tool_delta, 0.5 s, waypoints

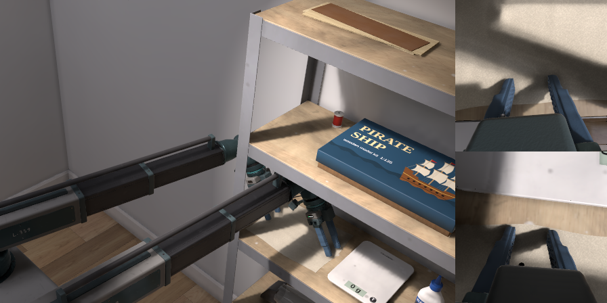R 393 1180 1215, 41 84 -36, -65 0 -76, 38. L 223 1180 1363, 42 84 -35, -64 0 -77, 40. Camera 1993, 4 57 82, 100 -7 0

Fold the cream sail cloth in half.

R499499502500499500494 L499501501500500500491
